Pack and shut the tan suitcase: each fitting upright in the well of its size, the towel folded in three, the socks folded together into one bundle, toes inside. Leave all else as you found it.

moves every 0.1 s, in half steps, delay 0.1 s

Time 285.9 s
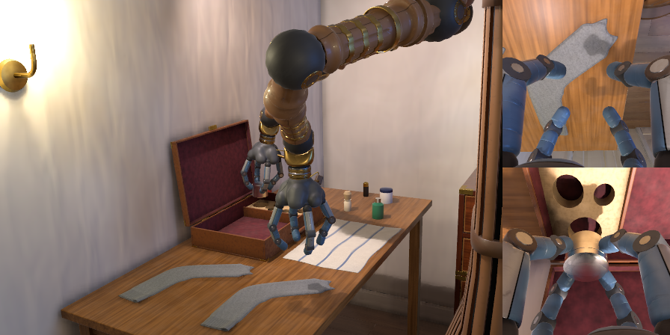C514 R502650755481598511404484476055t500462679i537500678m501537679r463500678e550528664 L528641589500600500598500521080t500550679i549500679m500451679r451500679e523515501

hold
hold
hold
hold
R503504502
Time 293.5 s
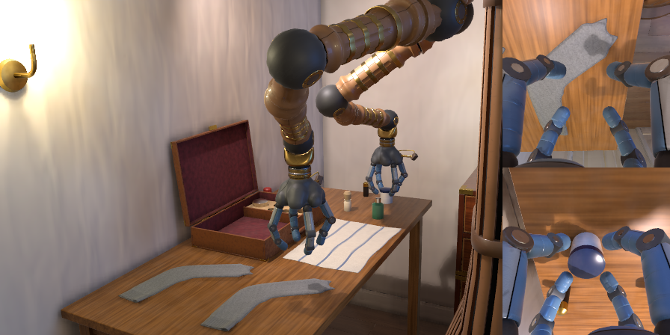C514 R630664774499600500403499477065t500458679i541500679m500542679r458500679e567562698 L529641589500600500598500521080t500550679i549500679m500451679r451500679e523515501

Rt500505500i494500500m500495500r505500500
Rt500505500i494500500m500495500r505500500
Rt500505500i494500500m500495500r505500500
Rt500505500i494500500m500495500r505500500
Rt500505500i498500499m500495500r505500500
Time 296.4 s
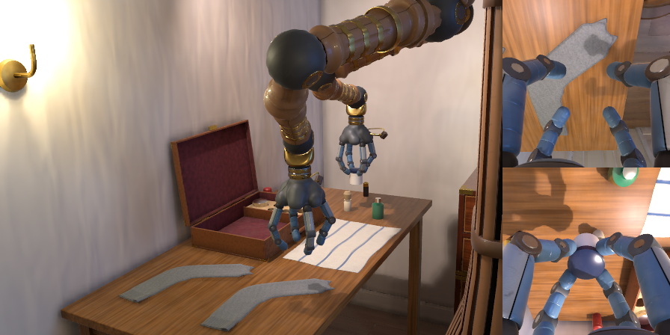C514 R594638756500600501403500477045t500468678i531500679m500533678r467500679e552535667 L528641589500600500598500521080t500550679i549500679m500451679r451500679e523515501

R413498459e501462443
R414498457m501486494r515499493e503464446
R412498456e504464449
R412498456e506470455
R411498458e506472462
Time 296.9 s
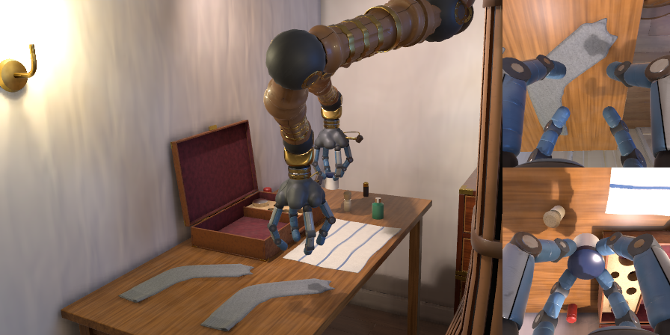C514 R569638743500600500403500477045t500468678i531500679m500533678r467500678e552524650 L528641589500600500598500521080t500550679i549500679m500451679r451500679e523515501

R415500460e507476465
R421504461e507484472
R436520467e506502485
R456542477499500502500
R478552490
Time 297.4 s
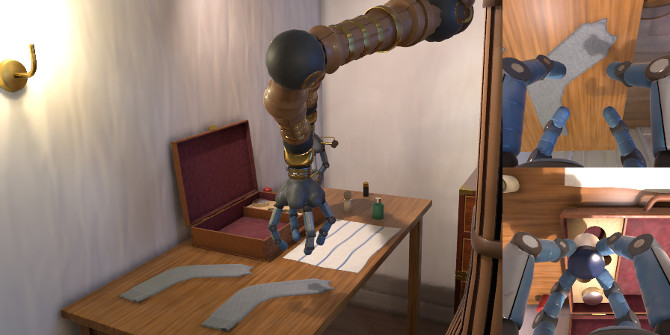C514 R546640732500600500403500477045t500468678i531500679m500533678r467500678e554520641 L528641589500600500598500521080t500550679i549500679m500451679r451500679e523515501

R494544499
R502528501
hold
hold
hold
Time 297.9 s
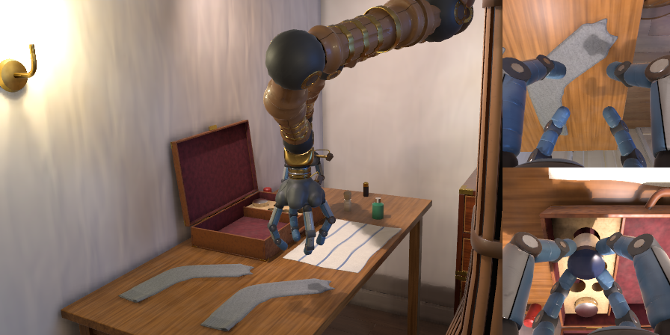C514 R542650731499600500403500477045t500468678i531500679m500533678r467500678e555525643 L528641589500600500598500521080t500550679i549500679m500451679r451500679e523515501

hold
R502506501
R503512502
R504516500
R503520499
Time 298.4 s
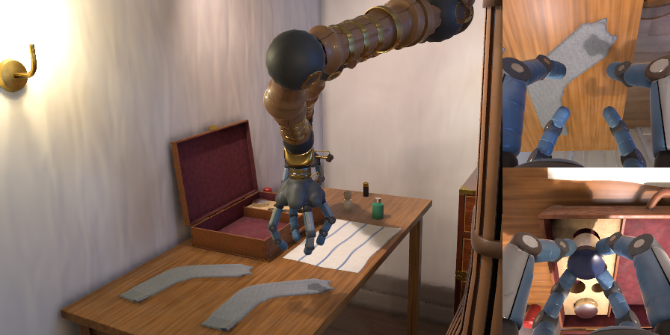C514 R542651731499600500403499477045t500468678i531500679m500533678r467500678e555526643 L528641589500600500598500521080t500550679i549500679m500451679r451500679e523515501

R503522499r515498493
R504522500
R503526502
R502530501
R502526501
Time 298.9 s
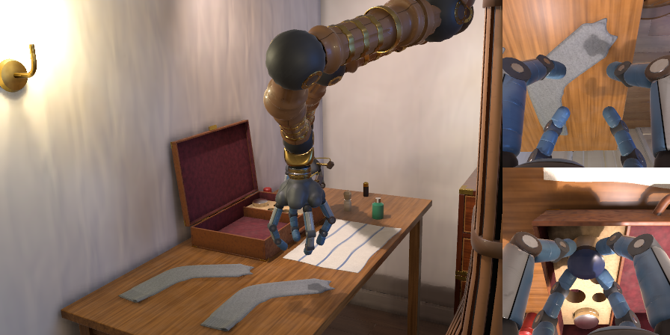C514 R542658731499600500403499477045t500468679i531500679m500533678r467500678e556530645 L528641589500600500598500521080t500550679i549500679m500451679r451500679e523515501

R503518502
hold
hold
R503498499
hold
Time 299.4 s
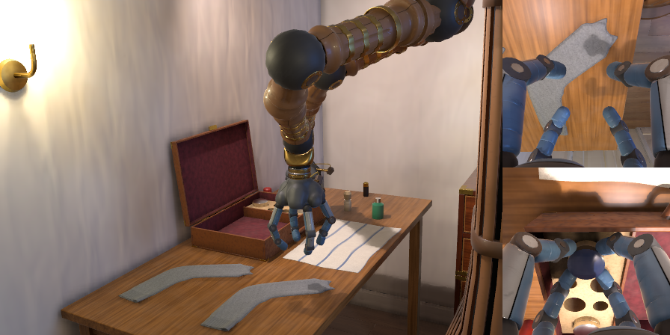C514 R542662731499600500403499477045t500468679i531500679m500533678r467500678e556533646 L528641589500600500598500521080t500550679i549500679m500451679r451500679e523515501

Rt500508496i488500495m501490496r511498495
Rt500503499i496500499m500497499r504499499
Rt500499500i501500500m500501500r499500500
Rt500499500i501500500m500501500r499500500
Rt500498500i502500500m500501500r499500500
Rt500498500i502500500m500502500r498500500
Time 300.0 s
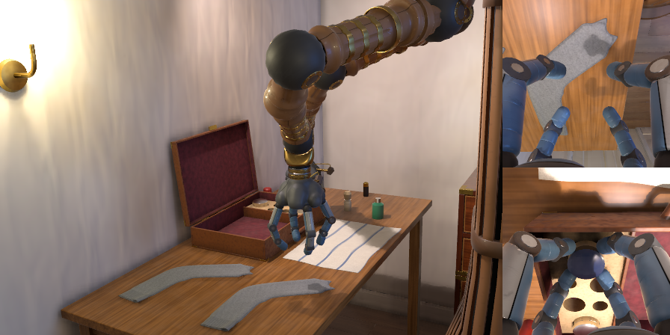C514 R542662731499600500403499477049t500467679i533500679m500535679r465500679e556533646 L528641589500600500598500521080t500550679i549500679m500451679r451500679e523515501

Rt500494500i507500500m500506500r495500500
Rt500494500i507500500m500507500r494500500
Rt500495500m500504500
Ri506500500
R503496499i506499500
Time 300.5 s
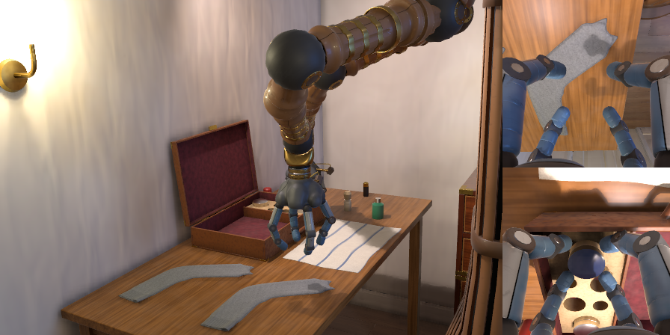C514 R542662731499600500403499477062t500460679i537501679m500541679r459500679e556533646 L528641589500600500598500521080t500550679i549500679m500451679r451500679e523515501

R503478499i506499500e501494491
R503456502i506498501
R501434514i502499500
R496422530i499500500
R491444559505500507500i498500500
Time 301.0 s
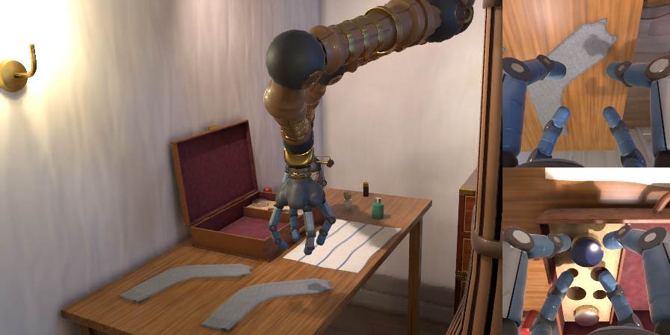C514 R542653732499600500403499477063t500459679i544500679m500541679r459500679e555528644 L529641589500600500598500521080t500550679i549500679m500451679r451500679e523515501

R483476585508500514500
R479496596510500515500e489524558
R475498599510500515500i499500500e492526562
R469498593508500514500e492522565
R464498590507502511500
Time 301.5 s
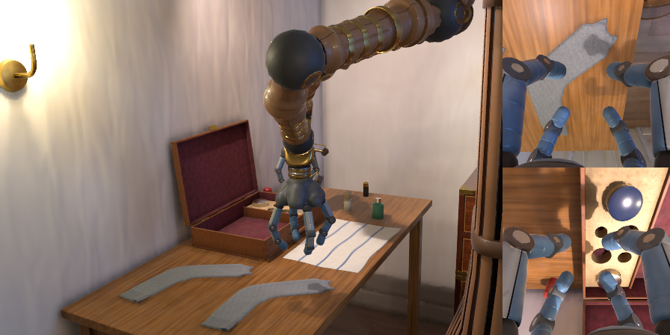C514 R536646754489599507403491477063t500459679i542500679m500541679r459500679e551527657 L528641589500600500598500521080t500550679i549500679m500451679r451500679e523515501

R460500588507502511500
R456500588509500512500
R454500587507500511500
R452500586507500511500
R451504585507500511500
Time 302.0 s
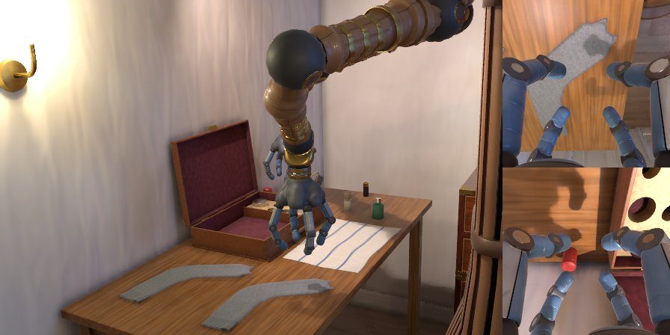C514 R524646778480597513404483476063t500459679i541500679m500541679r459500679e550531677 L528641589500600500598500521080t500550679i549500679m500451679r451500679e523515501

R454510580507500511500
R468522555506500510500
R486532529
R497522510
R499506502
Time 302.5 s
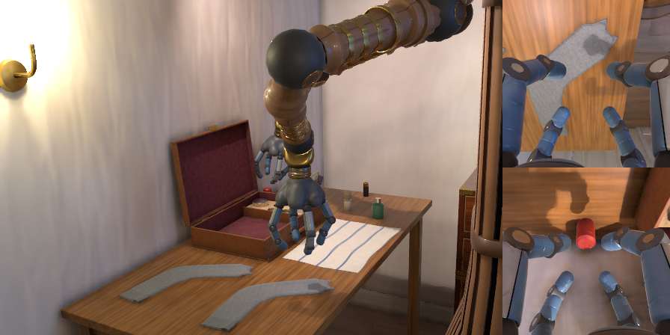C514 R513651796473595517406477475063t500459679i541500679m500541679r459500679e552535693 L528641589500600500598500521080t500550679i549500679m500451679r451500679e523515501

R501500498
R503500499500500500500
hold
hold
R501508503t500503500i498500500m500497500r503500500
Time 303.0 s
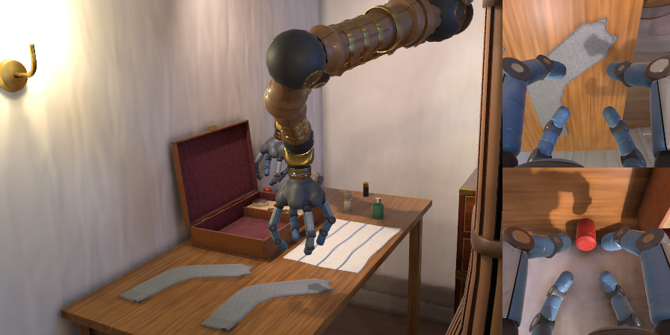C514 R513651796473595517406477475063t500459679i541500679m500541679r459500679e552536694 L528641589500600500598500521080t500550679i549500679m500451679r451500679e523515501

R498516503t500505500i495500500m500495500r506500500
R497526505t500505500
R494532506t500504500i495500500m500496500r504500500
R496534507t500503499i496500499m500496499r505500498
R497532505t500501500i498500500m500498500r501500500
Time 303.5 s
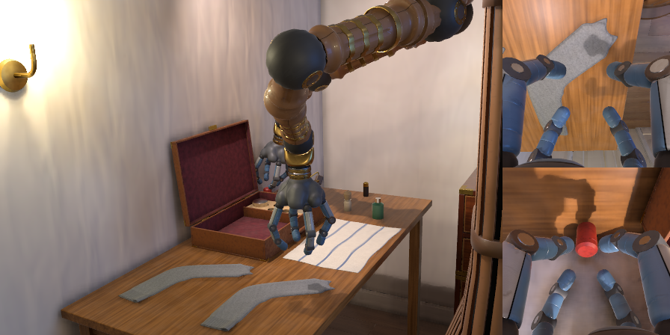C514 R512657797473595517406477475052t500464679i537500679m500536679r464500679e554539697 L528641589500600500598500521080t500550679i549500679m500451679r451500679e523515501

R499530502
R499528502
R499524502m499502501
R501516503
R499508502
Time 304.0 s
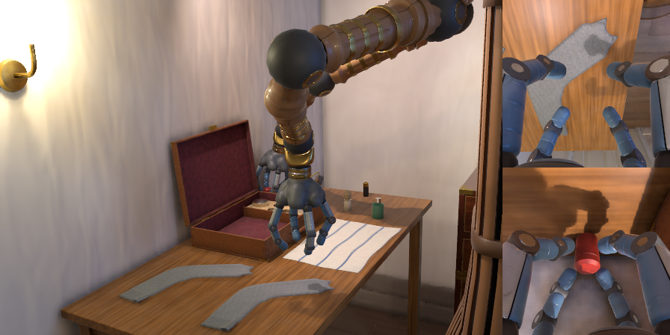C514 R511665798472595517406477475048t500465679i535500679m501533678r467499679e557544700 L529641589500600500598500521080t500550679i549500679m500451679r451500679e523515501

Rm498503501r498501501
hold
Rr497502501
Rt500503500i497500500m498499501r502502500
Rt500505500i495500500m499496500r505501500
Rt500505500m499495500
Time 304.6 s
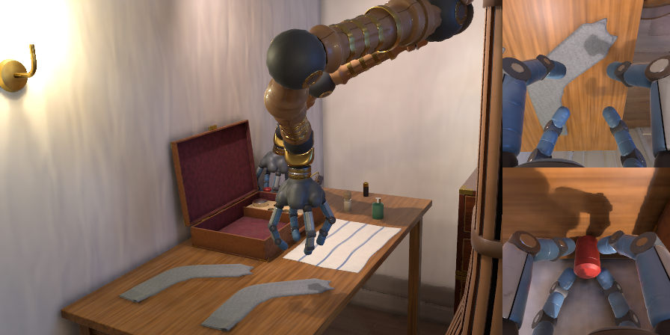C514 R511667798472594517406477475046t500467679i533500679m501532679r467499679e557545701 L529641589500600500598500521080t500550679i549500679m500451679r451500679e523515501

Rt500505500i495500500m499495500r505501500
Rt500505500i495500500m499495500r505500500
Rt500505500i495500500m500495500r505500500
Rt500501500i499500500m500499500r502500500
Rt500504498i494500497m500494497r506500497
Rt500507496i488500494m500488494r511500494
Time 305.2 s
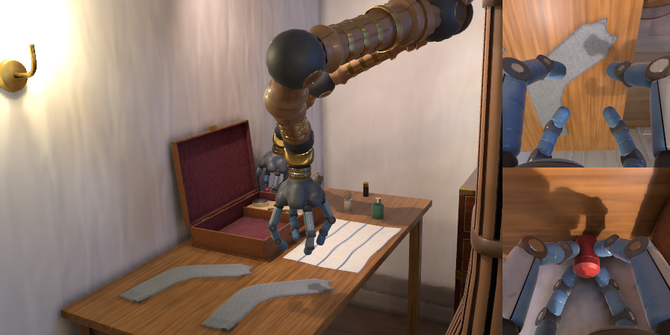C514 R510667798472595517406477475034t500473680i528500680m500527680r473500680e557545701 L528641589500600500598500521080t500550679i549500679m500451679r451500679e523515501

Rt500510494i484500492m500484492r515500492
Rt500510495m500486493
hold
Rr513500494
hold
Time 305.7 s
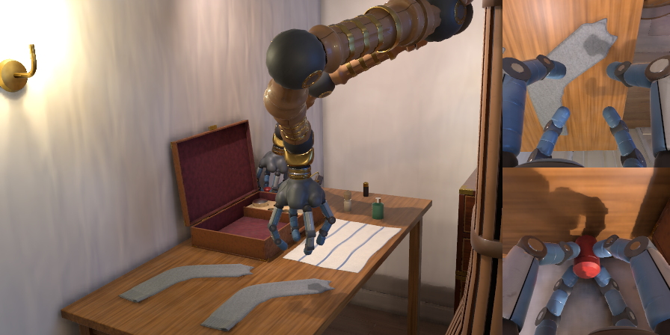C514 R511667798473595517406477475031t500474678i527499679m501525678r475500678e557545701 L528641589500600500598500521080t500550679i549500679m500451679r451500679e523515501

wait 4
R504496500
R505482499
R506462497e491488483
R510440494
R516426493
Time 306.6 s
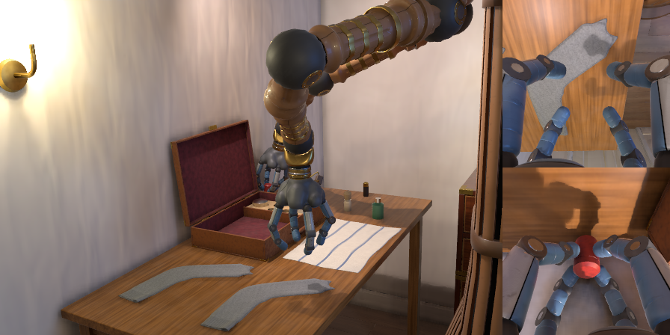C514 R511661797472595517406477475031t500474678i527499679m501525678r475500678e556543698 L529641589500600500598500521080t500550679i549500679m500451679r451500679e523515501

R518420489
R519424483
R523440460
R528458435
R530478416
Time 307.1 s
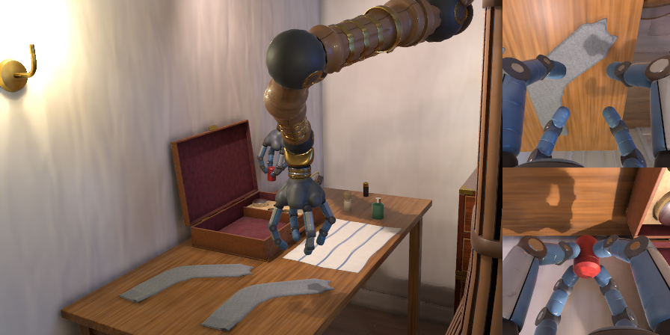C514 R516642790472594517406477475031t500474678i527499679m501525678r475500678e550531686 L528641589500600500598500521080t500550679i549500679m500451679r451500679e523515501

R529494406
R529502403
R526502404498498499500e513498410
R523502405498488499500
R521502404498478499500
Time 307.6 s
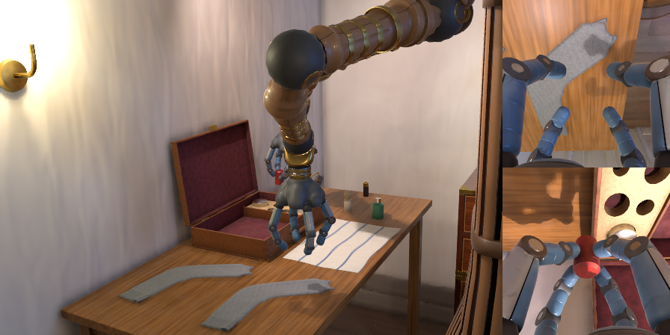C514 R523640763472594517406477473031t500474678i527499679m501525678r475500678e551528661 L528641589500600500598500521080t500550679i549500679m500451679r451500679e523515501

R515500407500470500500
R510502411498466499500
R508504426498466499500
R506510446500468500500
R505530459498482499500
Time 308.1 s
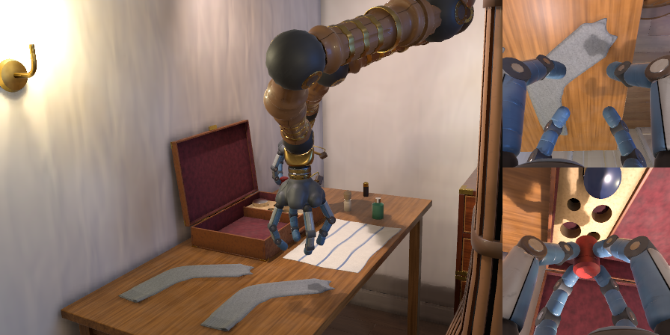C514 R526641739468594509418477447031t500474678i527499679m501525678r475500678e557530641 L529641589500600500598500521080t500550679i549500679m500451679r451500679e523515501

R503550467497494501500
R502550480i485501492m498487493r512500494
R504536493e510528503
R504518500
R504504500
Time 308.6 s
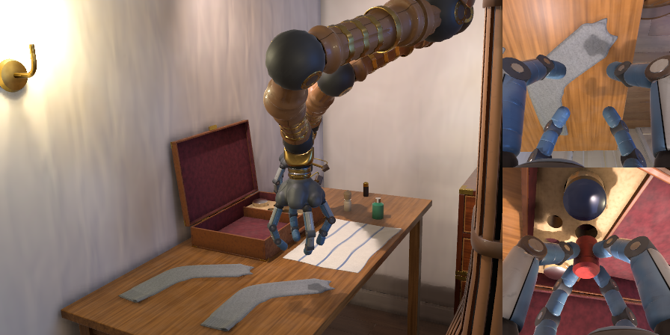C514 R526652733468595506421477443031t500474678i526500678m500525678r475499678e561537638 L528641589500600500598500521080t500550679i549500679m500451679r451500679e523515501

Ri486500493m500487494
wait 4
R502498501
hold
hold
R503504502
R503510502
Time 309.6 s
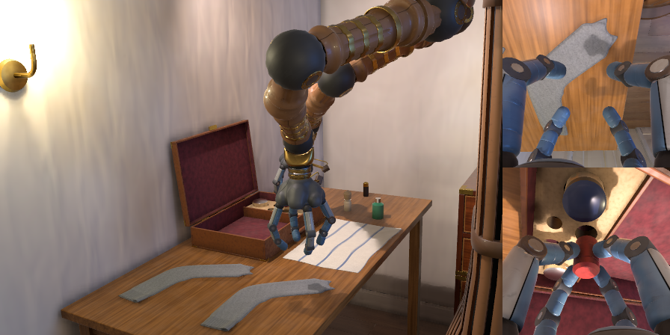C514 R526652733468594506421477443031t500474678i526500678m500525678r475499678e561537638 L528641589500600500598500521080t500550679i549500679m500451679r451500679e523515501

R503514502
R504518500
R506518501i486499493m501488494r513501494
R503516502
R502520501
